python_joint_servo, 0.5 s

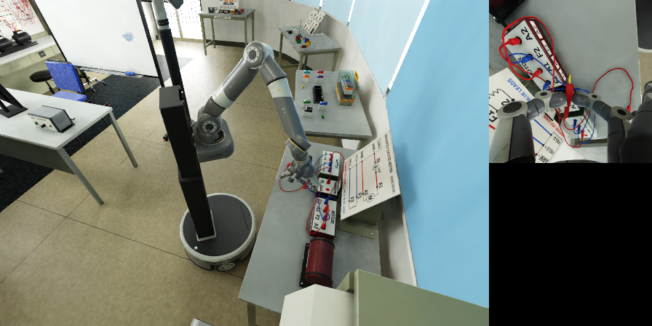R joints 8 34 -47 117 -109 -47 -21, 455 -358 175, 26 -4 -96, -46 87 -16, 8, tips 0 -19 157, 30 126 156, 0 12 160, -30 125 156. Torso joints 813. Base. Camera -4 -1008 1062, 16 70 -70, 97 -25 -3
arm.servo_j([0.145, 0.600, -0.814, 2.044, -1.899, -0.816, -0.364])
arm.gripper.move(0.008)
arm.move_thumb(0.000, -0.019, 0.157)
arm.move_index(0.030, 0.126, 0.156)
arm.move_middle(0.000, 0.012, 0.160)
arm.move_ring(-0.030, 0.125, 0.156)
torso.move(0.813)
base.move(0.000, 0.000, 0.000)

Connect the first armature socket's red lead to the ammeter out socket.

arm.servo_j([0.258, 0.508, -0.675, 2.132, -1.541, -0.766, -0.480])
arm.gripper.move(0.000)
arm.move_thumb(0.000, -0.013, 0.154)
arm.move_index(0.030, 0.126, 0.155)
arm.move_middle(0.000, 0.004, 0.155)
arm.move_ring(-0.030, 0.126, 0.156)
